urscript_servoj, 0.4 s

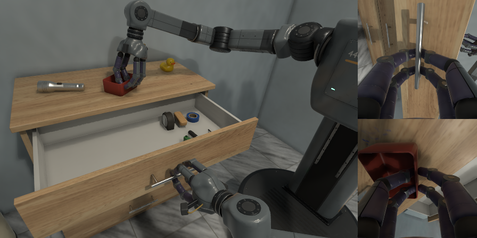R joints 48 73 -29 75 -101 92 49, 651 -559 187, 25 7 -97, -56 82 -8, 0, tips 22 -9 176, 22 9 176, -22 9 176, -22 -10 176. L joints 54 31 -82 78 -39 36 -91, 632 -166 41, 5 -94 -34, 2 -34 94, 0, tips 22 9 175, 22 -4 174, -22 -5 174, -22 7 175. Torso joints 430. Camera 896 207 539, -46 -70 -54, -86 51 6
servoj([0.8370, 1.2705, -0.5025, 1.3023, -1.7668, 1.6130, 0.8585]) # right
rq_move(255) # right
set_thumb([0.022, -0.009, 0.176]) # right
set_index([0.022, 0.009, 0.176]) # right
set_middle([-0.022, 0.009, 0.176]) # right
set_ring([-0.022, -0.010, 0.176]) # right
servoj([0.9426, 0.5424, -1.4283, 1.3594, -0.6883, 0.6297, -1.5893]) # left
rq_move(255) # left
set_thumb([0.022, 0.009, 0.175]) # left
set_index([0.022, -0.004, 0.174]) # left
set_middle([-0.022, -0.005, 0.174]) # left
set_ring([-0.022, 0.007, 0.175]) # left
set_torso([0.430])

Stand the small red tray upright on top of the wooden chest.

servoj([0.8361, 1.2700, -0.5038, 1.3043, -1.7683, 1.6123, 0.8606]) # right
rq_move(220) # right
set_thumb([0.022, -0.023, 0.175]) # right
set_index([0.022, 0.022, 0.175]) # right
set_middle([-0.022, 0.023, 0.176]) # right
set_ring([-0.022, -0.023, 0.176]) # right
servoj([0.9397, 0.5545, -1.4240, 1.3689, -0.6878, 0.6241, -1.5891]) # left
set_thumb([0.022, -0.012, 0.164]) # left
set_index([0.022, 0.020, 0.159]) # left
set_middle([-0.022, 0.020, 0.159]) # left
set_ring([-0.022, -0.022, 0.158]) # left
